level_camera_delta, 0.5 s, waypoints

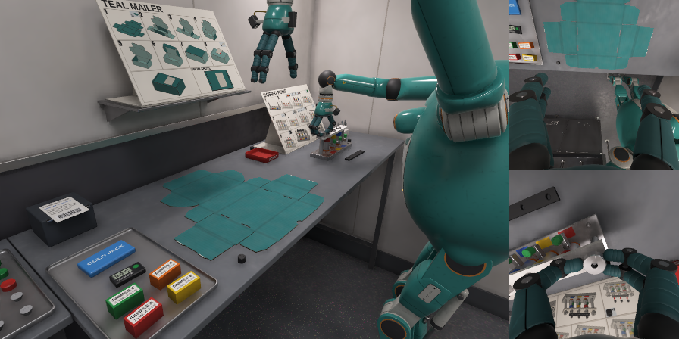R 295 360 1265, 1 100 2, -84 1 -55, 24, tips 0 -23 129, 12 20 130, -12 18 131. L 55 64 760, -1 100 0, 62 1 78, 126, tips 0 75 145, 12 -74 147, -12 -74 147. Base. Camera 461, 0 38 92, 100 0 0

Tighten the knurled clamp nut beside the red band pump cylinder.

R500500500500383499513t500495501i500507500m500508500 L500500500 B500500500
